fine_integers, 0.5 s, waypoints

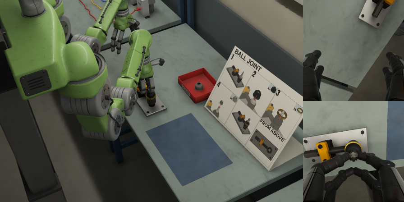R 407 208 110, 0 0 -100, -12 -99 1, 10, tips 18 -13 145, 18 13 145, -18 4 145, -18 -5 146. L 442 480 181, 0 0 -100, -91 -42 0, 126, tips 18 74 146, 18 -74 146, -18 -74 147, -18 74 147. Base. Camera -70 -1061 1260, 27 69 -67, 90 -43 -8
40688,20751,10983,31305,-1930,-54,1008,1819,-1274,14481,1842,1334,14507,-1842,431,14528,-1842,-471,14556,44226,47984,18088,-26455,16925,-15,12610,1805,7408,14649,1842,-7428,14647,-1842,-7377,14683,-1842,7382,14663,0,0,0

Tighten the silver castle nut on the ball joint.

40814,21233,11177,30756,-6281,-21,0,1841,1519,12875,1942,-2768,11705,-1842,-3648,11246,-1842,3614,11248,44234,47979,18084,-26447,16921,-1,12610,1807,7399,14653,1842,-7385,14657,-1842,-7308,14692,-1842,7373,14670,11,2,1
